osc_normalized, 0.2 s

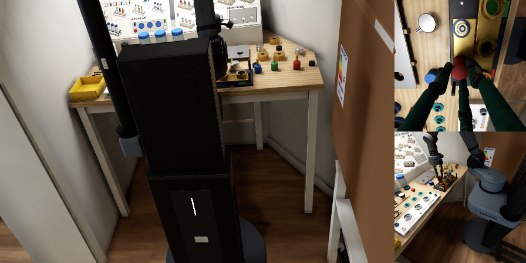R 513 -39 895, 0 0 -100, -72 -69 1, 34. Base. Camera -930 -234 1632, 78 18 -60, 11 -98 -15

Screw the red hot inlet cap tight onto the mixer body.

[-0.001, 0.000, -0.020, 0.000, 0.000, 0.000, 0.52, 0.000, 0.000, 0.000]
